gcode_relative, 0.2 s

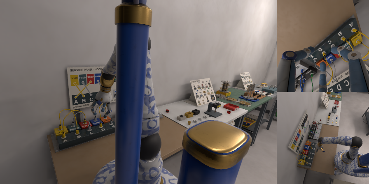R 489 -11 218, 19 10 -98, 91 35 22, 50, tips 0 -33 146, 28 17 146, -29 16 147. Base. Camera -272 291 611, 76 -57 -30, -58 -81 6

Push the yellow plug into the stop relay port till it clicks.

G91 G1 X-54.3 Y10.1 Z-11.6 A0.0 B0.9 C-4.3 S50.6
